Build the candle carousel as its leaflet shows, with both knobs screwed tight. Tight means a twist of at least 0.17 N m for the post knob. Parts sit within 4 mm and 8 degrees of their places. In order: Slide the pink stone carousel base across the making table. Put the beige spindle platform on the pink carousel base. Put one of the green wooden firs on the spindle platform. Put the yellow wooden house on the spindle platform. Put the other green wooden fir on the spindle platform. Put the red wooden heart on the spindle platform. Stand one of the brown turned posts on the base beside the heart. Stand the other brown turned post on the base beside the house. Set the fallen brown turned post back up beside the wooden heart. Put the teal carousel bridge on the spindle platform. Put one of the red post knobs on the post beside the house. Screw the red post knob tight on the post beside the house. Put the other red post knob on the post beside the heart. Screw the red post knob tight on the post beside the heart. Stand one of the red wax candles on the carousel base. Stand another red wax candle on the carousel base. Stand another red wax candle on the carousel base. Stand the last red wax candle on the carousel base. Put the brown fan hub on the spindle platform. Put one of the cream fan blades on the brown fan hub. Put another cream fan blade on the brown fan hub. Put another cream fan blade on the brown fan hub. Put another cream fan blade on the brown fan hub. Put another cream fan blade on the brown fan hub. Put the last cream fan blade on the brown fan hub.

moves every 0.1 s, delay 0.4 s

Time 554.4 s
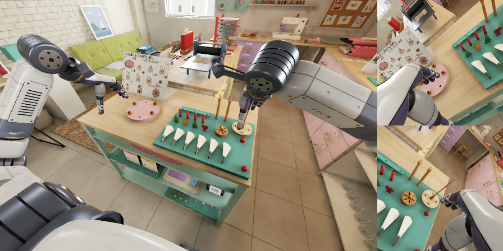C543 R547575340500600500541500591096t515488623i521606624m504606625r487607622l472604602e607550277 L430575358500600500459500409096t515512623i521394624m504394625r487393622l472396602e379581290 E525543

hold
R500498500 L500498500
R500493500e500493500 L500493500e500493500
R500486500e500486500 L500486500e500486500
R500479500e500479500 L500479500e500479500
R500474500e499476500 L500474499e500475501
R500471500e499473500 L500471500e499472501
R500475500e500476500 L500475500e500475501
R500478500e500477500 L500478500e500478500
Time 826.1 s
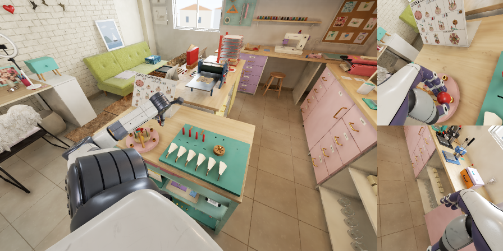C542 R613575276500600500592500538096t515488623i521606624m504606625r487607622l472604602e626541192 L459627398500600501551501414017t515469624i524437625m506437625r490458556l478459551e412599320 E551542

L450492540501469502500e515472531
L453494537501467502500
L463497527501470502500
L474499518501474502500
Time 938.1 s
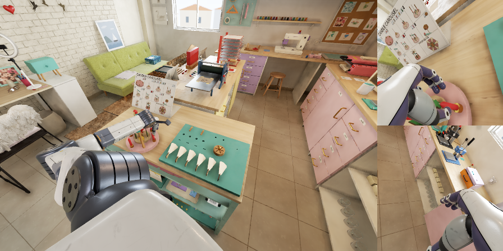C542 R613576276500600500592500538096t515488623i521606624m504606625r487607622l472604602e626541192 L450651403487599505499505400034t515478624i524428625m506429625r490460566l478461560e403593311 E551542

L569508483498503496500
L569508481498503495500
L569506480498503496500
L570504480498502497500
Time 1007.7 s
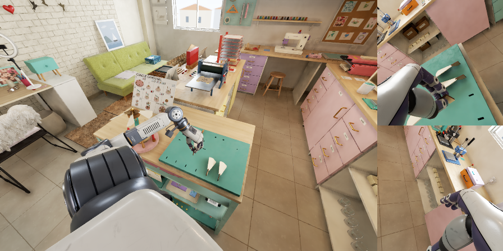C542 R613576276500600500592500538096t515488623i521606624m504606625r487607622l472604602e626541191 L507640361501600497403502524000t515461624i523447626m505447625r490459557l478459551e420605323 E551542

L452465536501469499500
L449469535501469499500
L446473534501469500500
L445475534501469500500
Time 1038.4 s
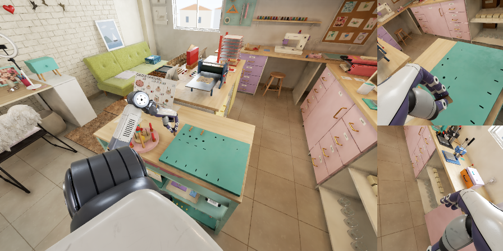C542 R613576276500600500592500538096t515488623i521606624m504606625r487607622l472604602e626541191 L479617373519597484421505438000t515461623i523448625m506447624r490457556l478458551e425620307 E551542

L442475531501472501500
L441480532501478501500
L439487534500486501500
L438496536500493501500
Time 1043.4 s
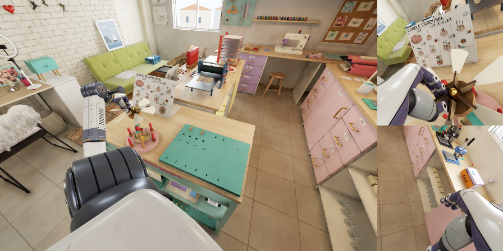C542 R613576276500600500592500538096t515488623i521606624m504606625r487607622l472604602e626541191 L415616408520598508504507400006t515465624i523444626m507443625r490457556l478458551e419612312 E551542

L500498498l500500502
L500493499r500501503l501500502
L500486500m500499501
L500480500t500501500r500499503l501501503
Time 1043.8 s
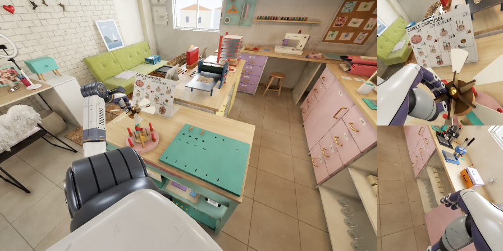C542 R613576276500600500592500538096t515488623i521606624m504606625r487607622l472604602e626541191 L415615408520598508504507400008t515465624i523441626m507442625r490458559l478459554e419612312 E551542

L500482500r500500502
L500489500r500500502l500501502
Ll500500501
Ll500500501
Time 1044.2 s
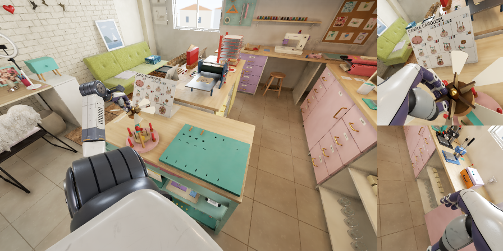C542 R613576276500600500592500538096t515488623i521606624m504606625r487607622l472604602e626541191 L415613408520598508504507400009t515465625i523441626m507441625r490460563l478460556e418612312 E551542

hold
hold
hold
hold
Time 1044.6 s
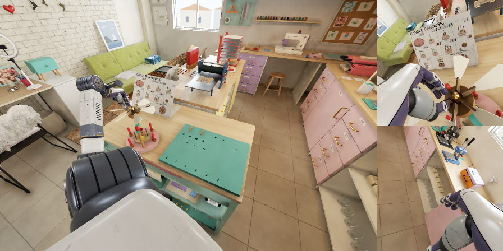C542 R613576276500600500592500538096t515488623i521606624m504606625r487607622l472604602e626541191 L415608408520598508504507400010t515466625i523441626m507441626r490460565l479461559e417609314 E551542

hold
hold
L499493492500501501500t500511500i500488500m500489500
L500486481499503502500t500523500i500478500m500479500
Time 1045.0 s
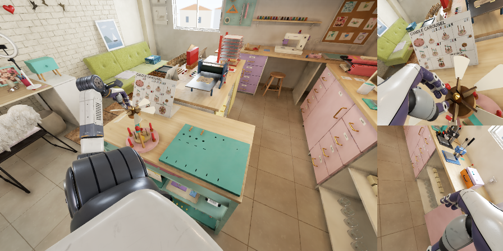C542 R613576276500600500592500538096t515488623i521606624m504606625r487607622l472604602e626541191 L415608408520598508504507400010t515466625i523441626m507441626r490460566l479461559e417609314 E551542

L504479465498511508500t500522500i500479500m500479500
L509478454496519513500i500486499m500486499
L508477448496521514500e479490480
L506479449497518512500e472485472
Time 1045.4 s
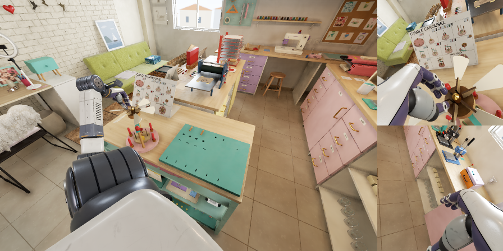C542 R613576276500600500592500538096t515488623i521606624m504606625r487607622l472604602e626541191 L415607407520598508504507400015t515468625i523438626m507438626r490460566l479461559e417609314 E551542

L502483459498511507500e473485471
L499489472e481488478
L498495487e490493488
L500499496
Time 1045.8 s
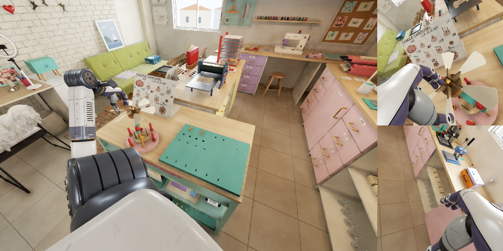C542 R613576276500600500592500538096t515488623i521606624m504606625r487607622l472604602e626541191 L417599390506600502483503402058t515490625i523416625m507416625r490460566l479461559e412608308 E551542

hold
hold
hold
L500507500500502500500t500487500i500512501m500512501e496498493
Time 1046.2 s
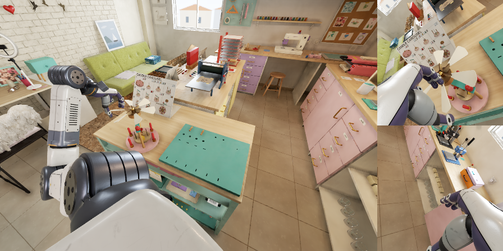C542 R613576276500600500592500538096t515488623i521606624m504606625r487607622l472604602e626541192 L417593378499600500473500404060t515490625i523416625m507416625r490460566l479461559e404603299 E551542

L501516500500505500500e493498485
L501531500500511500500t500488500i500512500m500512500e497504480
L500540499500516500500t500489499i500514499m500513499
L499538500500515499500t500489500i500514500m500513500
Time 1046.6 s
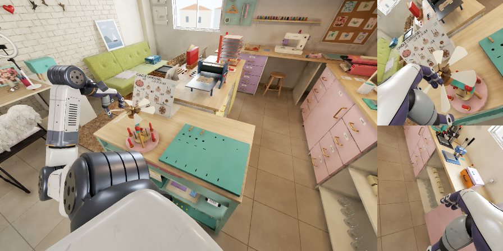C542 R613576276500600500592500538096t515488623i521606624m504606625r487607622l472604602e626541191 L417594377500600500473500404060t515490625i523416625m507416625r490460566l479461559e403603298 E551542

L499530500500511499500t500489500i500511500m500511500
L499516501t500497500
Lt500496500
Lt501494498i500504499m499504499r500499500
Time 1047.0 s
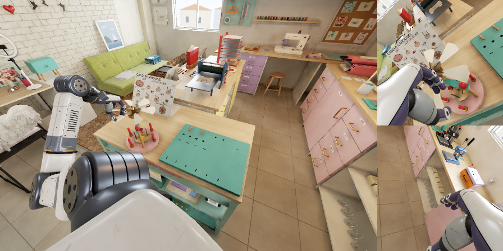C542 R613576276500600500592500538096t515488623i521606624m504606625r487607622l472604602e626541192 L417604377499600499460499408029t515475625i523432626m507432625r490460566l479461559e403605292 E551542

Lt500497500i501500500m499500500
Li500499500m500499500
L498500500500502500500
L495500501500505500500
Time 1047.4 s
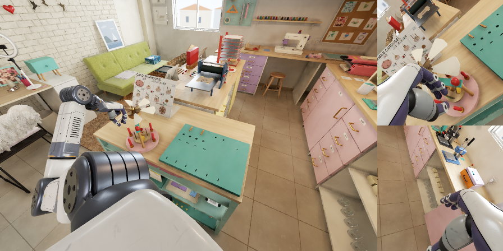C542 R613576276500600500592500538096t515488623i521606624m504606625r487607622l472604602e626541191 L417612378500600499452500412009t515467625i523443626m507442625r490460566l479461559e404607290 E551542

L492500502500508500500
L491500502500509500500
L491500502500509500500
L492499502500508500500
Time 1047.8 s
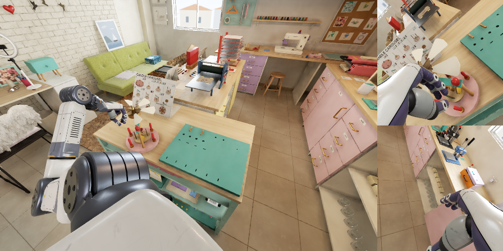C542 R613576276500600500592500538096t515488623i521606624m504606625r487607622l472604602e626541191 L417612377500600499451500413006t515464625i524443625m506443625r490459566l479461559e404607290 E551542

L492499503500507500500
L493500503500507500500
L494500502500506500500
L495500501500504501500
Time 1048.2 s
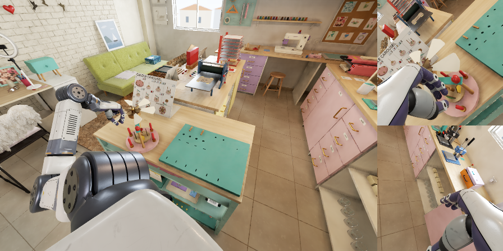C542 R613576276500600500592500538096t515488623i521606624m504606625r487607622l472604602e626541191 L413612378500600500441500419006t515464625i524443625m506442625r490459566l479461559e403605291 E551542

L496500501500503501500
hold
hold
hold
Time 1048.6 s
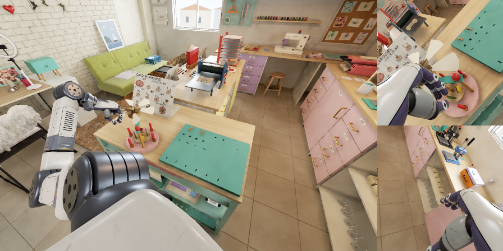C542 R613576276500600500592500538096t515488623i521606624m504606625r487607622l472604602e626541191 L410612379500600499434500425006t515464625i524443625m506442625r490459566l479461559e402603294 E551542

hold
L498500501500502500500
L497500502500504500500
L496500502500504500500
L496500502500503500500
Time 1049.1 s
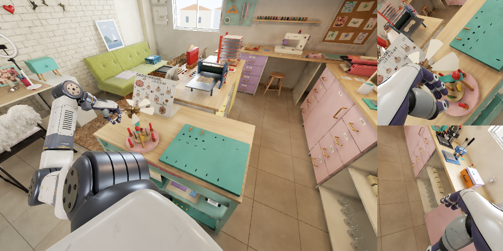C542 R613576276500600500592500538096t515488623i521606624m504606625r487607622l472604602e626541191 L409612379500600499432499427006t515464625i524443625m506442625r490459566l479461559e402602294 E551542

L497501501500502500500
hold
L500500500
hold
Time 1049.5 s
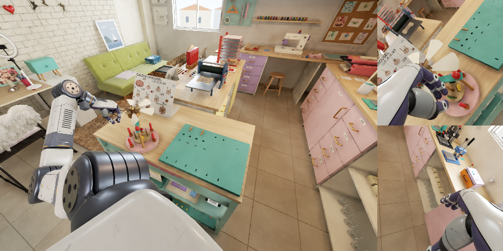C542 R613576276500600500592500538096t515488623i521606624m504606625r487607622l472604602e626541191 L408612380500600500429499430006t515464625i524443625m506442625r490459566l479461559e401601295 E551542

hold
hold
L504496495
L509490491
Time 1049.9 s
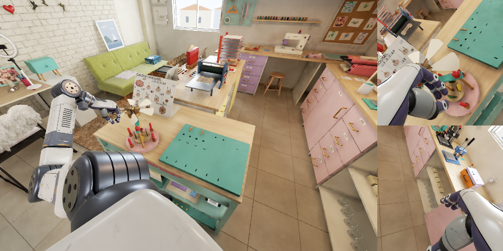C542 R613576276500600500592500538096t515488623i521606624m504606625r487607622l472604602e626541191 L408612380500600500428499431006t515464625i524443625m506442625r490459566l479461559e401601296 E551542

L511477489500499500500
L511465491500495500500
L510458492500482500500
L510459493500471499500
L508465494500469499500
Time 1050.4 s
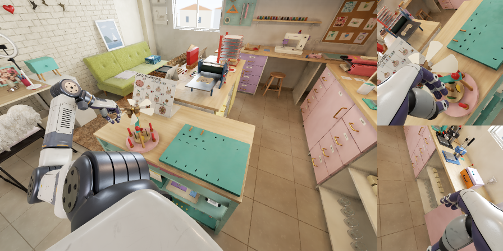C542 R613576276500600500592500538096t515488623i521606624m504606625r487607622l472604602e626541191 L409611379499600500428499431006t515464625i524443625m506442625r490459566l479461559e401601295 E551542

L506475496500476500500
L504486498500486500500
hold
hold
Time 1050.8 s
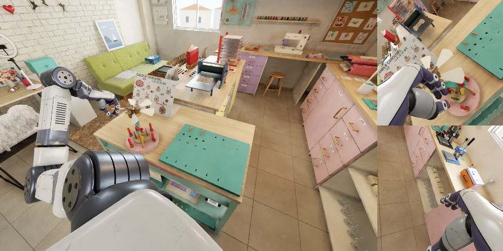C542 R613576276500600500592500538096t515488623i521606624m504606625r487607622l472604602e626541191 L413595375500600500445500417006t515464625i524443625m506442625r490459566l479461559e400599295 E551542

L499501500500500500500
hold
L500500500
Lt500509500i500491500m500491500
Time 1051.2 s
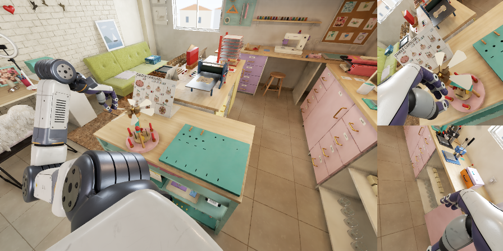C542 R613576276500600500592500538096t515488623i521606624m504606625r487607622l472604602e626541192 L415588374500600500465500406006t515464625i524443625m506442625r490459566l479461559e399598296 E551542

Lt500521500i500479500m500480500
Lt500525499i500479500m500479500
Li500483500m500483500
Lt500509500
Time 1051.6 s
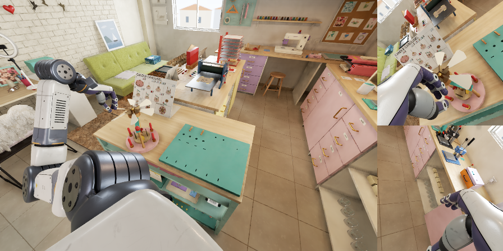C542 R613576276500600500592500538096t515488623i521606624m504606625r487607622l472604602e626541192 L415589374500600500465500406006t515464625i524443625m506442625r490459566l479461559e399598296 E551542

hold
hold
hold
hold
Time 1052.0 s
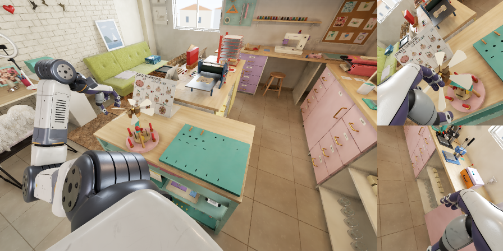C542 R613576276500600500592500538096t515488623i521606624m504606625r487607622l472604602e626541191 L415589374500600500465500406053t515488624i524420625m506420625r490459566l479461559e399598296 E551542

hold
hold
hold
hold
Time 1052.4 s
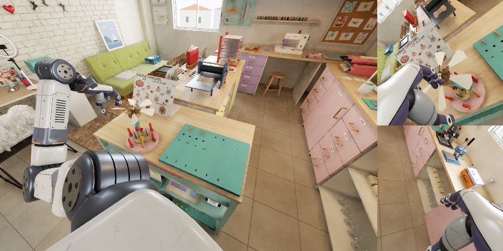C542 R613576276500600500592500538096t515488623i521606624m504606625r487607622l472604602e626541191 L415589374500600500465500406060t515491625i524416626m506416625r490459566l479461559e399598296 E551542

hold
hold
hold
hold
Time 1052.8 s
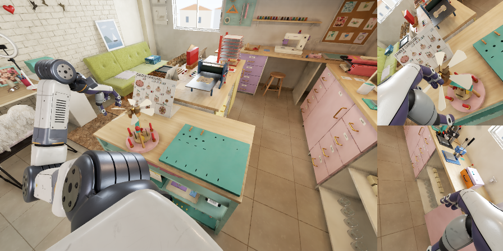C542 R613576276500600500592500538096t515488623i521606624m504606625r487607622l472604602e626541191 L415589374500600500465500406060t515491625i524416626m506416625r490459566l479461559e399598296 E551542

done
